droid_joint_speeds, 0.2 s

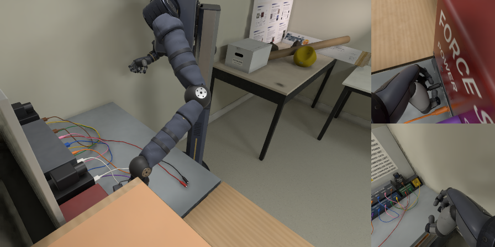R joints -42 4 11 125 73 -54 -8, 281 -122 223, 3 85 -53, 100 -4 0, 15, tips 17 25 106, 18 68 107, 6 44 74, -10 40 66, -21 39 59. L joints -40 32 40 69 41 -43 115, 122 714 53, 65 9 -76, 68 -51 52, 7, tips 19 -31 107, 18 -61 108, 7 -45 63, -10 -43 56, -22 -41 51. Torso joints 880. Base. Camera -90 1106 786, 4 -81 -59, -99 -9 6

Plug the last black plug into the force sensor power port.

[0.00, 0.00, 0.00, 0.00, 0.00, 0.00, 0.00, 0.85, 0.000, 0.000, 0.000, 0.000, 0.000, 0.000, 0.000, 0.000, 0.000, 0.000, 0.000, 0.000, 0.000, 0.000, 0.000, 0.00, 0.00, 0.00, 0.00, 0.00, 0.00, 0.00, 0.88, -0.003, -0.006, 0.000, 0.000, 0.000, 0.000, 0.000, 0.000, 0.015, 0.000, 0.005, 0.015, 0.005, 0.010, 0.021, 0.000, 0.000, 0.000, 0.00]
